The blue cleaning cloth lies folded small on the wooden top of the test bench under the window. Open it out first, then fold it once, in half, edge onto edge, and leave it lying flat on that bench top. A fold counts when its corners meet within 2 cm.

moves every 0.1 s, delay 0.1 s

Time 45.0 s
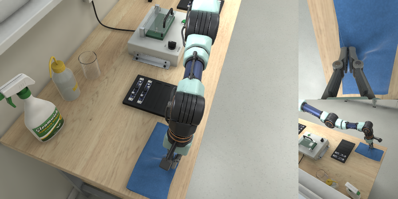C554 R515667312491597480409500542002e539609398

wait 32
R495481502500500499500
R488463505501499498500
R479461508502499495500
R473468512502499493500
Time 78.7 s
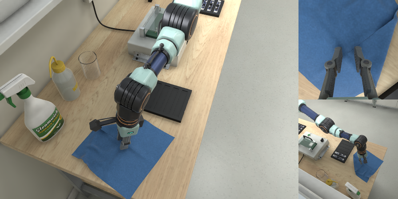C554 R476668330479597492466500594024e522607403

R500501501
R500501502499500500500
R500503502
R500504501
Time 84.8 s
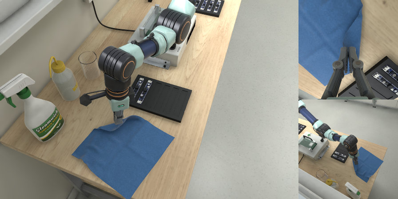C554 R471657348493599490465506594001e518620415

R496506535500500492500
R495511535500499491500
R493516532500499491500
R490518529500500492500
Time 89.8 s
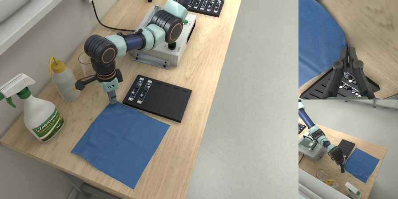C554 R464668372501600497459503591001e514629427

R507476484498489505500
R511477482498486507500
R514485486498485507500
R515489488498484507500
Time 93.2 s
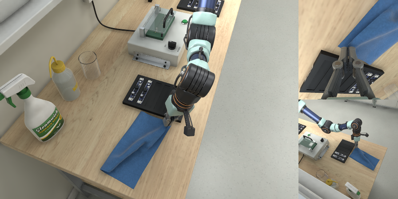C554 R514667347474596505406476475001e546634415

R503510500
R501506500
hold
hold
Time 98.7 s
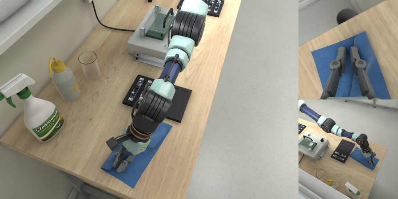C554 R475670311454580461434498575003e530615404

R498500502500500500495
hold
hold
hold
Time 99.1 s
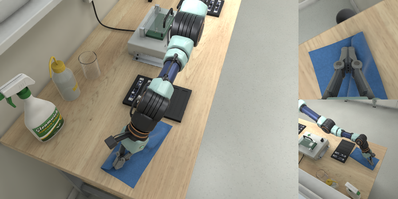C554 R474670312454580461434498575000e530616405

R500498501
R499497501
R499495501
R499493500
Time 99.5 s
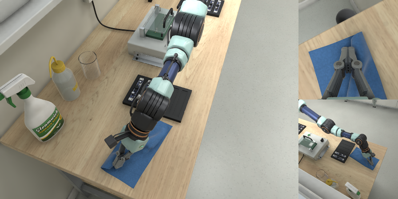C554 R474669312454580461434498575000e530616405

hold
R500499500
hold
hold
R502501498500500500522
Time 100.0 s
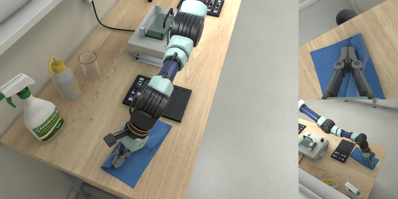C554 R473667312454580461434498575000e530616405

R503503495
R503503494
R503502495
R502502497
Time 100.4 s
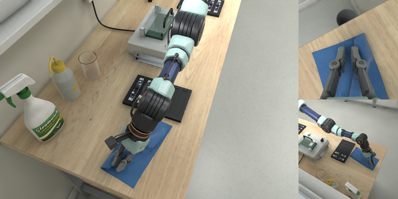C554 R474668311454580461434498575017e530614404

hold
R500500500
hold
hold
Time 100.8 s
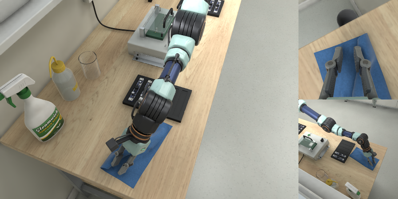C554 R475669310454580461434498575022e530613403

R500501500
R500503500
R500504500
R499503500500501501493
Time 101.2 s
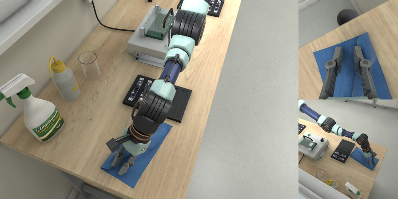C554 R475670310454580461434498575022e530613403

R499502501
R499501503500500500490
R497501504
R497501503500500500495
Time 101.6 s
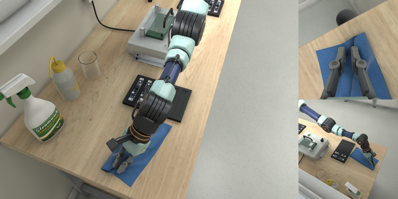C554 R474670311453580462434498576011e530614404

R498501503
R498500503
R498500502
hold
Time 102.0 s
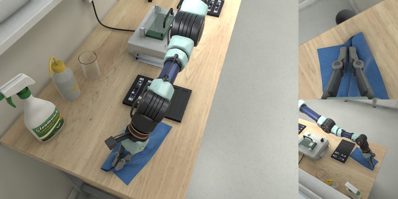C554 R473670312453580462435498576003e530615404

hold
R500500501
R499499501
R499498501
R499495500
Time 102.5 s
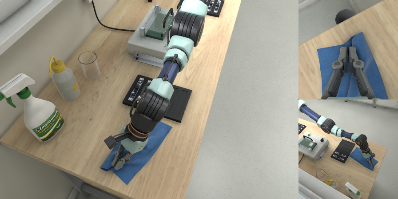C554 R473670312453580462435498576002e530615405

R500493501
hold
hold
hold
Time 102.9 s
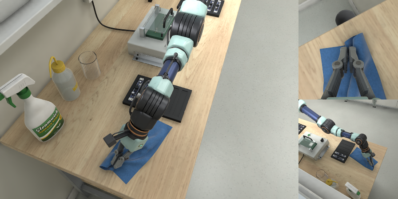C554 R473668312453580462434498576002e530616405

hold
R500504499
R501508498500499499507
R503506497
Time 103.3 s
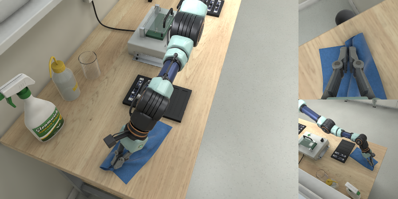C554 R473669312454580461434498575004e529615405

R503502497500500500511
R503501497
R503501497500500500507
R503501498
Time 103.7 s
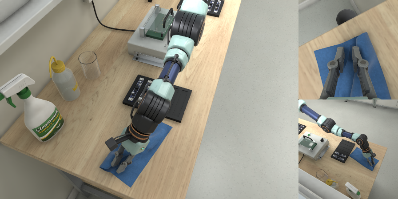C554 R474670311454580461434498575017e530614404

R503501498
hold
hold
hold
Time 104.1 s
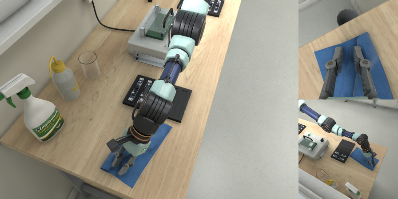C554 R475670310454580461434498575021e530613403

R500500500
R500499500500500499493
R499499501
R498499502500500500490
R497500503500500500493
R497500503500500500495
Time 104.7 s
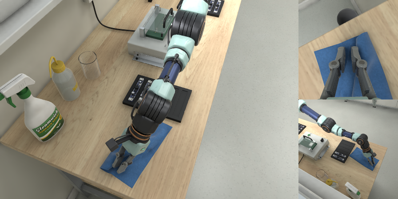C554 R475670311454580461434499575010e530614404

R497500503
R498500502500500500495
R498500502
hold
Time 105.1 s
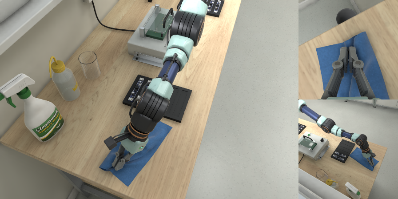C554 R473670312455580461434499575002e529615404

R500500501
hold
R500499500
R499497501
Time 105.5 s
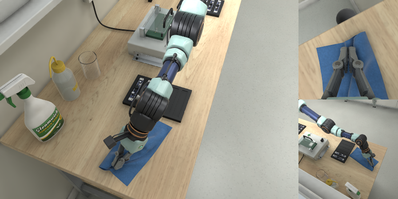C554 R473669312455580461434499575001e529615405

R499494501
R499494501
R500496500
R500498500
